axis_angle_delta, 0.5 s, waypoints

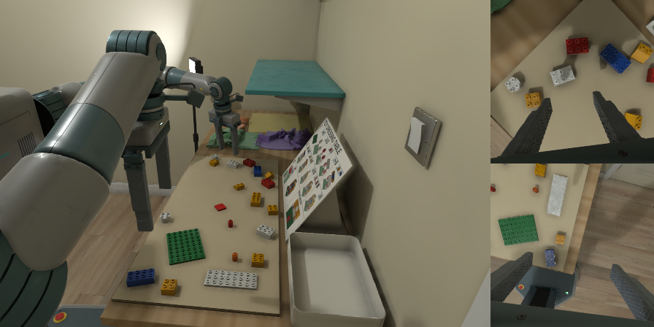R 497 -161 1069, 0 0 -100, 0 -100 0, 128. L 600 505 891, 11 13 -99, 76 -65 0, 68. Base. Camera 658 -642 1384, 1 90 -44, 100 0 2

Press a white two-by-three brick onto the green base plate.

right position: 0.0 0.0 0.0; rotation: 0.38 0.92 0.08 0.1
left position: 2.0 5.6 -5.6; rotation: 0.30 -0.22 0.93 12.0
base: 0.0 0.0 0.0
